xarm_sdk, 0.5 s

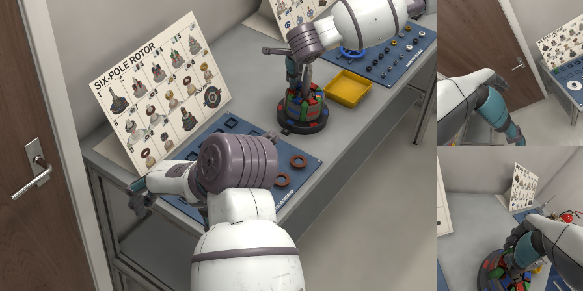R 728 -437 117, 0 -2 -100, 36 -93 2, 8, tips 21 42 154, 35 69 155, 9 71 155. L 586 357 435, 0 0 -100, -100 0 0, 119, tips 21 14 152, 30 -130 154, 6 -130 154. Camera 219 851 1242, 36 -60 -72, -86 -51 0
right.set_servo_cartesian([728.1, -437.1, 116.6, 178.9, 0.4, 21.1])
right.set_gripper_position(56)
right.move_thumb(21.1, 41.9, 153.6)
right.move_index(34.6, 69.4, 155.2)
right.move_middle(9.1, 70.9, 154.7)
left.set_servo_cartesian([585.6, 356.7, 435.2, 179.9, 0.0, -90.0])
left.set_gripper_position(850)
left.move_thumb(21.4, 13.5, 151.9)
left.move_index(29.9, -129.6, 153.6)
left.move_middle(5.8, -130.1, 154.5)

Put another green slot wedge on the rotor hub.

right.set_servo_cartesian([729.0, -436.6, 112.6, 178.8, 0.3, 21.1])
right.set_gripper_position(163)
right.move_thumb(21.1, 33.4, 153.4)
right.move_index(34.5, 79.8, 154.4)
right.move_middle(9.1, 80.0, 154.6)
left.set_servo_cartesian([585.4, 356.5, 436.9, 180.0, 0.0, -90.0])
